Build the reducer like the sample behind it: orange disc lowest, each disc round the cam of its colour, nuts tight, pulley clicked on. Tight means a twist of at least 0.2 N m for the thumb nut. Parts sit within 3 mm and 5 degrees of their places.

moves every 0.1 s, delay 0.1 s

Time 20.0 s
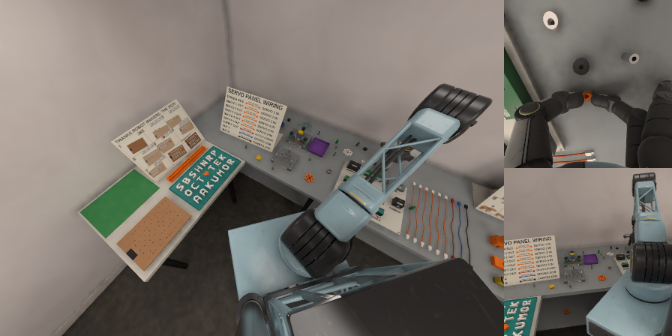C556 R705717398500600500572500569010t500481658i530621660m500514660r470621661e631574345

Rt500505497i500493506m500491495r500493505
R500498500t500507497i500492506m500490495r500493505
R500488500i500492506r500496503
R499476500i500492505r500499501
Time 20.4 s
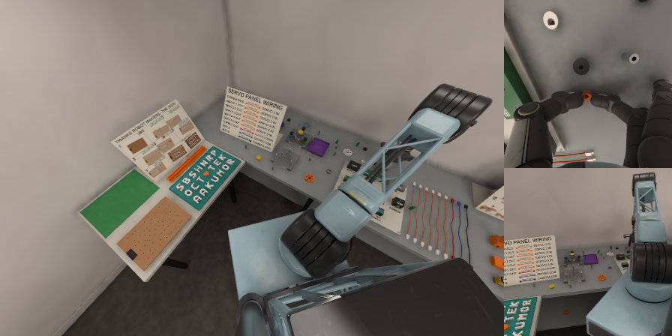C556 R705716398500600500572500569010t500481658i530614666m500514660r470609670e631574345

R495471500i500492505
R489472501i500492505r500501499
R475477502500502500500i500492505
R460481503500503500500
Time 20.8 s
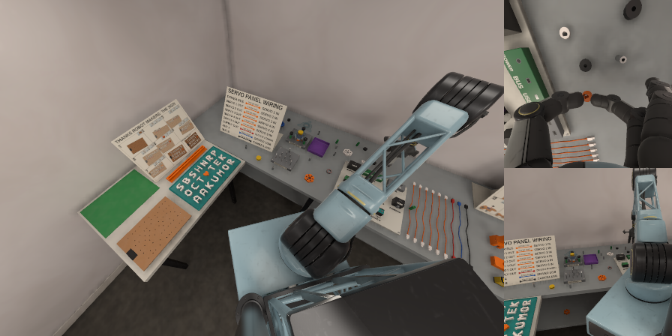C556 R699704398500600501573499568010t500481658i530603673m500514660r470608670e625562344

R447485505500504500500i500496502r500497502
R441487505499504501500r500495503
R439489505499504501500
R439491506500504501500i500498501r500498501
